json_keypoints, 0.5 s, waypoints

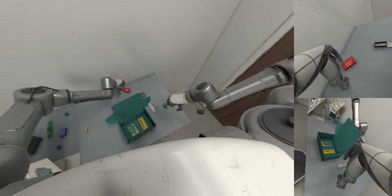R 356 -235 222, 0 0 -100, 46 89 0, 36, tips 13 15 126, 16 87 128, 7 47 80, -11 44 71. L 694 72 81, 0 -1 -100, -88 48 0, 38, tips 13 -13 128, 16 -89 130, 7 -47 80, -11 -43 71. Base. Head -13 58. Camera 123 -17 798, 52 -12 -85, -23 -97 0
{"right": {"points": [356.0, -235.5, 341.8, 342.9, -260.3, 221.8, 369.0, -210.6, 221.8], "thumb": [13.4, 14.8, 126.4], "index": [16.4, 87.0, 127.7], "middle": [6.8, 47.3, 80.4], "ring": [-10.7, 43.7, 71.5]}, "left": {"points": [694.7, 72.6, 201.4, 668.9, 85.6, 81.3, 719.9, 57.5, 81.5], "thumb": [13.0, -13.3, 128.2], "index": [16.2, -88.7, 129.8], "middle": [6.8, -46.7, 80.3], "ring": [-10.6, -43.4, 71.5]}, "base": [0.0, 0.0, 0.000], "head": [-0.234, 1.008]}

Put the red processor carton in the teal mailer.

{"right": {"points": [355.8, -235.5, 341.8, 343.2, -259.9, 221.8, 368.7, -210.9, 221.9], "thumb": [13.7, 14.7, 126.4], "index": [16.5, 86.5, 127.3], "middle": [6.8, 47.3, 80.5], "ring": [-10.7, 43.7, 70.8]}, "left": {"points": [743.7, 35.2, 193.4, 719.1, 47.0, 73.0, 771.4, 22.5, 73.8], "thumb": [13.5, -13.0, 127.4], "middle": [6.8, -46.6, 79.6], "ring": [-10.6, -43.2, 70.8]}}
